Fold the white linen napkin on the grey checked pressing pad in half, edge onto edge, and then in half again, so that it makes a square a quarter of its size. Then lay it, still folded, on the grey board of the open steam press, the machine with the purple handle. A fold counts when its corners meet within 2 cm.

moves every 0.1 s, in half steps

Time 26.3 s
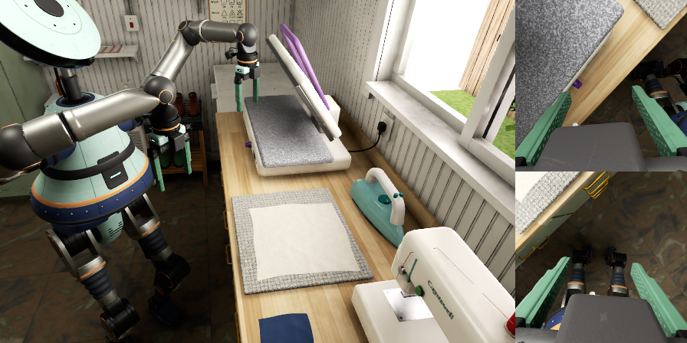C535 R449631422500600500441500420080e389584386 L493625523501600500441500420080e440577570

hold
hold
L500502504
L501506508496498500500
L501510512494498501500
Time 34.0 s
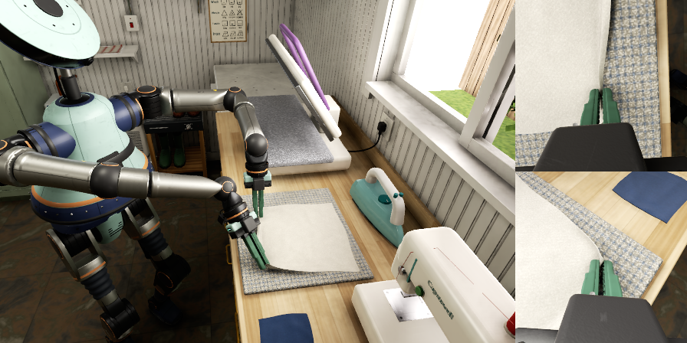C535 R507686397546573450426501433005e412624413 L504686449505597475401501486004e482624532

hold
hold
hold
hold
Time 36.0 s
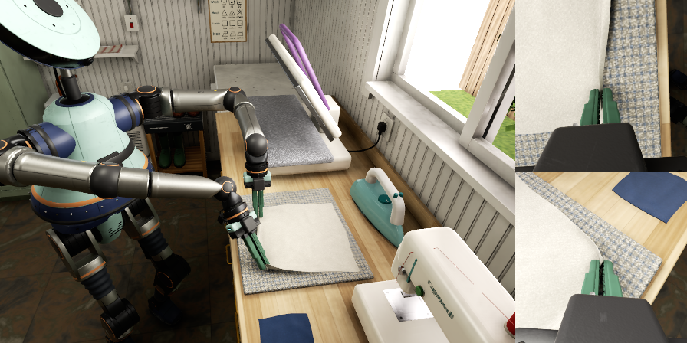C535 R507686397546573450426501433005e412624413 L503686448505597475401501486004e482624532

hold
hold
hold
hold
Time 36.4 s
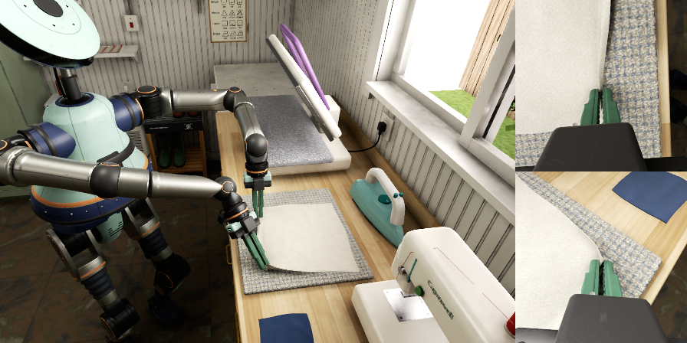C535 R507686397546573450426501433005e412624413 L503686448505597475401501486004e482624532

hold
hold
hold
hold
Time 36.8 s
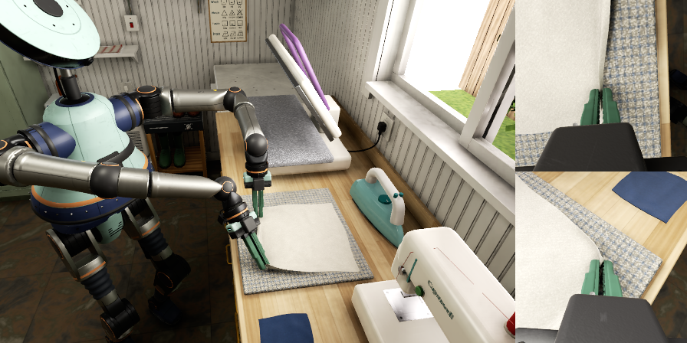C535 R507686397546573450426501433005e412624413 L503686448505597475401501486004e482624532

hold
hold
hold
hold
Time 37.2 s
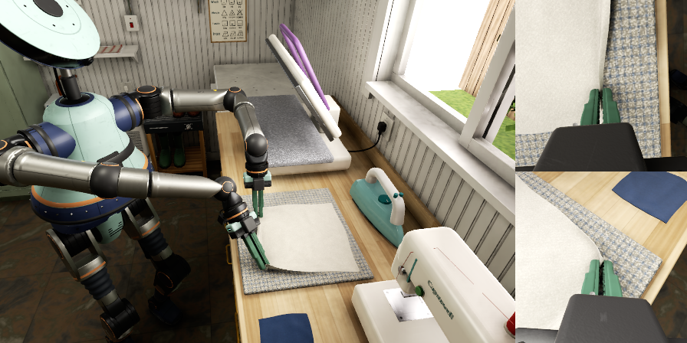C535 R507686397546573450426501433005e412624413 L503686448505597475401501486004e482624532

hold
hold
hold
hold
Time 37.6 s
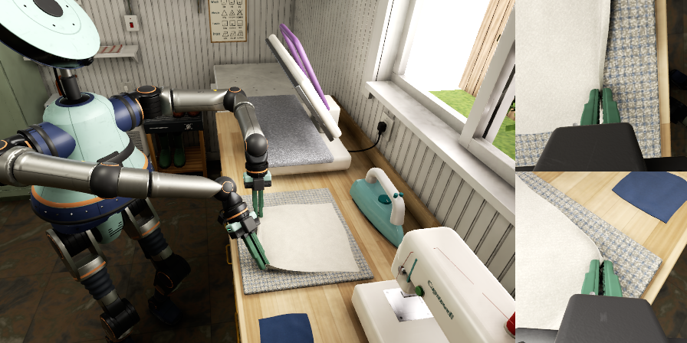C535 R507686397546573450426501433005e412624413 L503686448505597475401501486004e482624532

hold
hold
hold
hold
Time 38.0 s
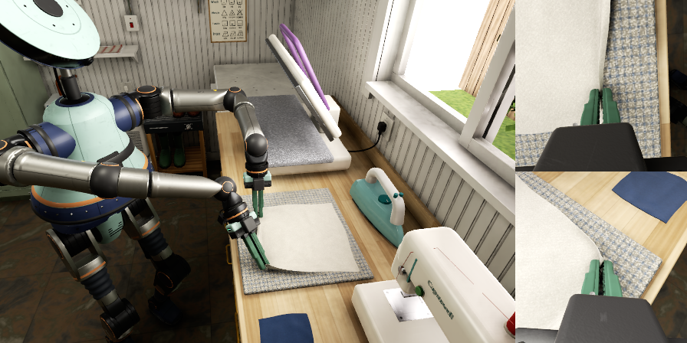C535 R507686397546573450426501433005e412624413 L503686448505597475401501486004e482624532

hold
hold
hold
hold
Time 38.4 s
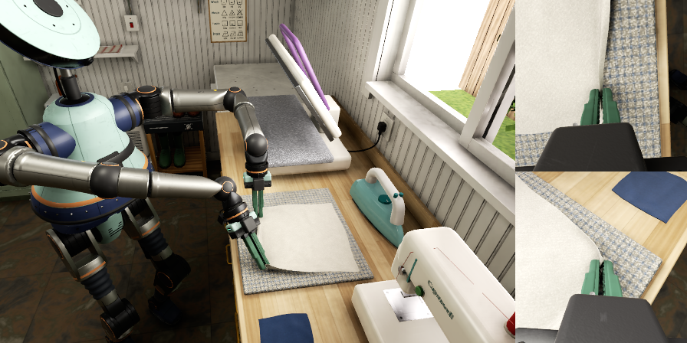C535 R507686397546573450426500433005e412624413 L503686448505597475401501486004e482624532

R490488501 L488490503
R478458504e489454457 L477458507
R458432505e481434440 L459430508500500500495
R435424509 L437424513
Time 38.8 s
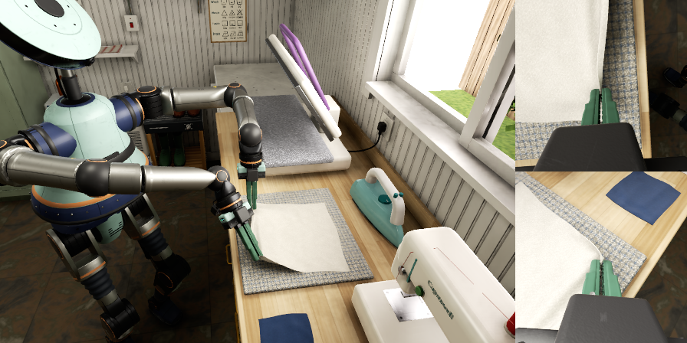C535 R501676398545574450426500433003e410616405 L496676450504597476401500486002e481620534

R421432511 L425432514
R419442511 L421442515e494470519
R429456510 L431458513e495476513
R443468508 L447470512e497484506
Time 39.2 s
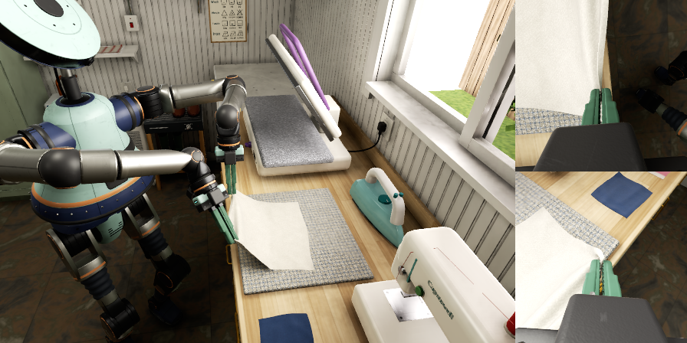C535 R485664401546574451426501433003e402601393 L481664453504597476401501486002e480615538

R456478505 L459480508e498490502
R466486504 L468486505e498490502
R478494502 L480492504e498494502
hold
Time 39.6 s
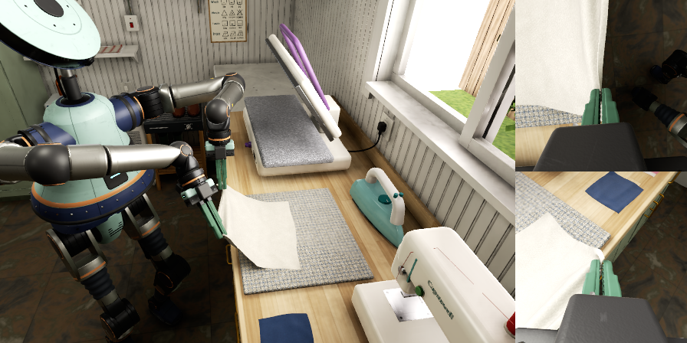C535 R479662402545574451426501433003e399596390 L475662454504597476401500486002e480613539

R500500498
hold
hold
L500502500
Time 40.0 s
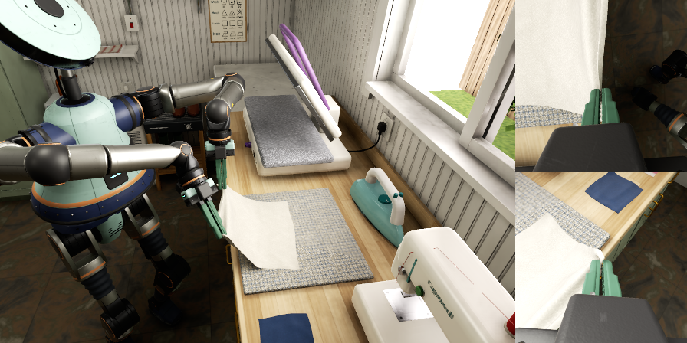C535 R479662402545574450426501433003e399596390 L475662454503597476401500486002e480613539

hold
hold
R514500500511504491500 L516498500504500500500
R530500503522506482500 L532498503506502497500
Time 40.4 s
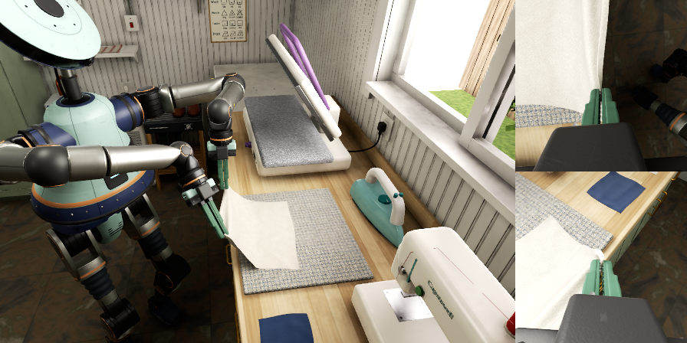C535 R482662402548575454425508435003e398597389 L478661454504597477401501486002e480613538

R538500502528506479500 L540498502506502497500
R540500502528506479500 L540498502506502495500
R542498501528508477500 L542498501508502495500
R542500501526508477500 L545500503508500495500
